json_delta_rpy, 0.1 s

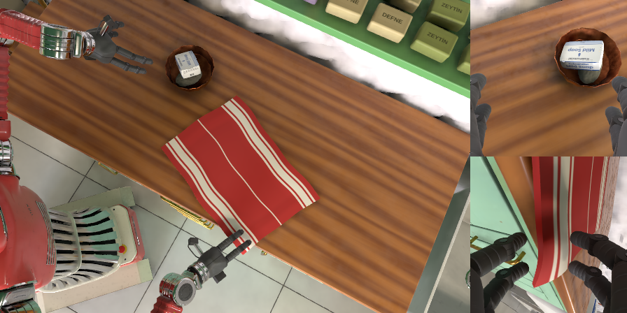R 718 -214 -1, 80 30 -53, 49 19 85, 45, tips 19 -30 146, 18 31 146, -18 30 146, -18 -31 146. L 578 396 171, 60 22 -77, 34 -94 0, 126, tips 19 74 147, 18 -74 147, -18 -74 147, -18 74 146. Camera 698 -246 1159, 7 24 -97, 96 -29 0

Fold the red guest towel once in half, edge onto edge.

{"right": {"position": {"x": 0.8, "y": -0.5, "z": 2.9}, "grip": 0.29, "thumb": {"thumb_x": 0.0, "thumb_y": 2.7, "thumb_z": 0.0}, "index": {"index_x": 0.0, "index_y": -2.3, "index_z": 0.0}, "middle": {"middle_x": 0.0, "middle_y": -2.6, "middle_z": 0.0}, "ring": {"ring_x": 0.0, "ring_y": 1.8, "ring_z": 0.0}}}
